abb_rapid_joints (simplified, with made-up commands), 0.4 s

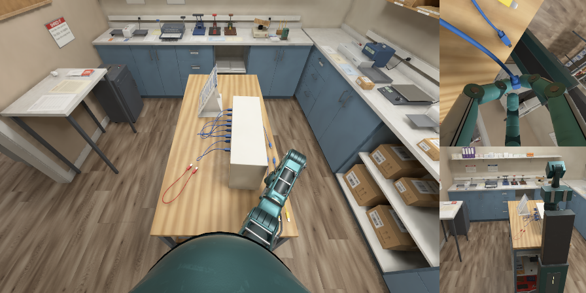R joints 35 31 73 11 -111 159, 374 -200 114, -63 28 -72, -76 0 65, 15, tips 0 -9 152, 16 9 155, -17 10 152. Torso joints 839. Base. Head 0 50. Camera 107 0 830, 64 0 -77, 0 -100 0
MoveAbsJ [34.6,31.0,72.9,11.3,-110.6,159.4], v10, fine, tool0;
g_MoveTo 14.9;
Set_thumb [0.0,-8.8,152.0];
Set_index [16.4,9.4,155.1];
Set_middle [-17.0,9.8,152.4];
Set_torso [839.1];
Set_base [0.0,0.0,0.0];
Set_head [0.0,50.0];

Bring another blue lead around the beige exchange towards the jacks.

MoveAbsJ [31.7,26.3,86.0,-0.3,-110.9,164.0], v150, fine, tool0;
g_MoveTo 0.4;
Set_thumb [0.0,-3.4,149.5];
Set_index [5.4,2.6,150.2];
Set_middle [-16.8,9.8,152.5];
